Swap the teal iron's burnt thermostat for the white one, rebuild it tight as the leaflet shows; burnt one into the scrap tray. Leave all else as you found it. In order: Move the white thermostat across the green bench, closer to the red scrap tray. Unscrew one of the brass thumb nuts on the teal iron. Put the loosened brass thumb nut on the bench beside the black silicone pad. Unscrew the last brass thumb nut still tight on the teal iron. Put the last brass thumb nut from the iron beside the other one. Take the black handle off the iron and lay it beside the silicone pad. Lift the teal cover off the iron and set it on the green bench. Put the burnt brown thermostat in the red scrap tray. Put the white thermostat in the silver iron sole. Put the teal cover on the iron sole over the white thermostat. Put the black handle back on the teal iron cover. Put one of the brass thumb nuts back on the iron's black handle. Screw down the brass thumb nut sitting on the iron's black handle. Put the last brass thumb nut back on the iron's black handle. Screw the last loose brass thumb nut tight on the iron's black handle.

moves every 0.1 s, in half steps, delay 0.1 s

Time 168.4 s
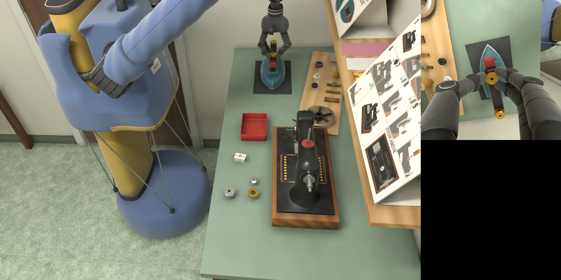C544 R553717595499600500402499520016t500480676i515518678m485518677e503586505

R498498504500400500500
R498498504500400500500i500488495m500492497
R496498505502400499500t500514494i500488496e476474525
R496498505502400499500t500514495
R495496503500396500500i500488496
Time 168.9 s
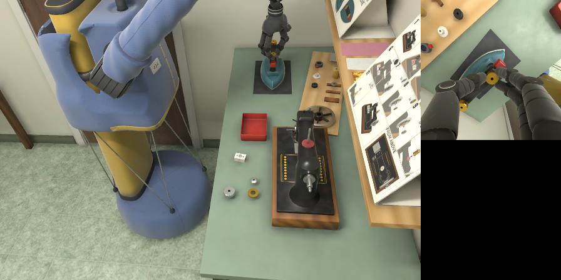C544 R553717596500600500426500433016t500480676i515518678m485519677e496578513

R495498503500394500500e474474533
R495498503500394500500
R497498502502396499500
R496498500502396499500t500513495i500489496m500493498e472476534
R496498500500394500500t500512495
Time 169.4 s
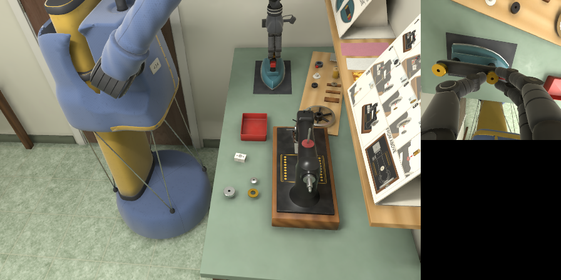C544 R552717596500600500515500401016t500480676i515518678m485519677e488570522

R496498500500394500500
R496498500500396500500t500511496m500493498
R497498499500396500500e470482543
R496492500500418500500
R497482502500460500500e491494501
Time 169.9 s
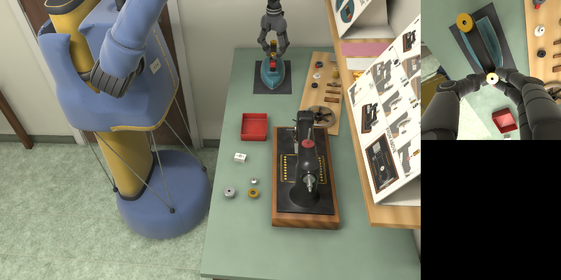C544 R551717596500600500590500457016t500480676i515518678m485519678e479564532

R498476501i500490497m500493498e505502478
R500472500e507502474
R499474503m500494498e507502477
R498482504t500510496e512506481
R499488503e514510481
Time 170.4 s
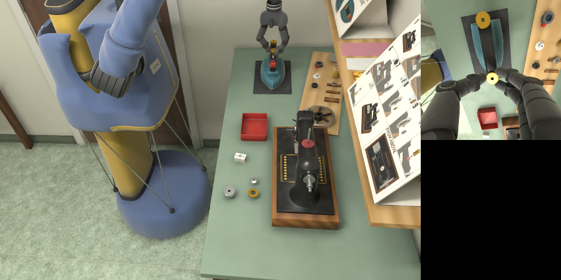C544 R551711596500600500594500466016t500480676i515518678m485520678e480564526

R499492503t500509497e515510483
Ri500491497m500495498e511508488
hold
hold
R499496503
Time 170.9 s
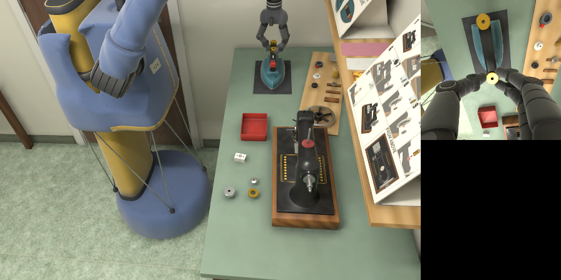C544 R551710596500600500594500465017t500480676i515518678m485520678e481565524

hold
R493498507500512500500
R481498519500532500500
R468498532500552500500
R459498543500572500500
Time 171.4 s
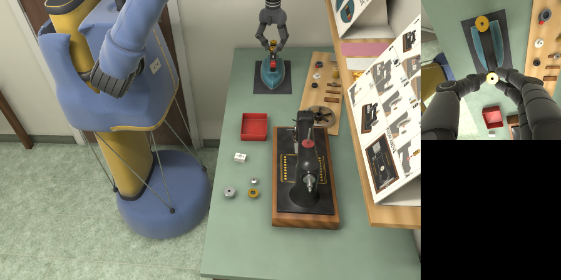C544 R549710598500600500587500451017t500480676i515518678m485520678e483566522

R452498547500582500500
R450498548500586500500e525518498
R451500550498588501500e525520503
R451502550498590501500e529524505
R456506547500588500500e534528505
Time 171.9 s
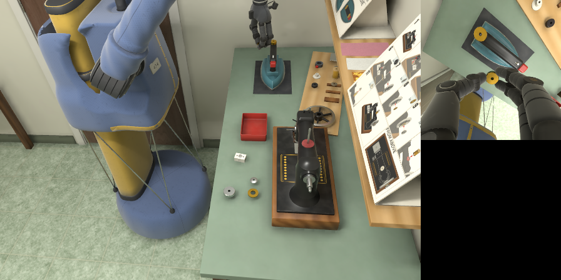C544 R537710611500600500527500404017t500480676i515518678m485520678e489571522

R460508542500588500500e537530505
R463514538500588500500e539534506
R466518536500588500500e540536508
R470524531500588500500e540540508
R474532526501588502500e543544508
